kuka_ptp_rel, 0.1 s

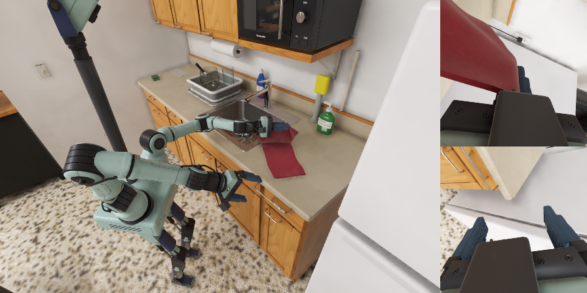R joints 16 7 26 122 -141 2 23, 478 -110 1070, 74 34 -57, 52 24 82, 94. L joints 56 81 98 103 11 -57 -12, 631 289 1075, 98 16 -8, 4 24 97, 8. Torso joints 336. Camera 510 -637 1706, -18 76 -63, 98 15 -10

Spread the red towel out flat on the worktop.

R: PTP_REL {A1 -0.77, A2 -0.17, A3 -0.75, A4 -0.09, A5 0.27, A6 -0.14, A7 -0.17}
L: PTP_REL {A1 -2.07, A2 0.91, A3 -1.80, A4 -1.51, A5 -1.81, A6 -0.22, A7 -0.10}
L: GRIP(0.1)
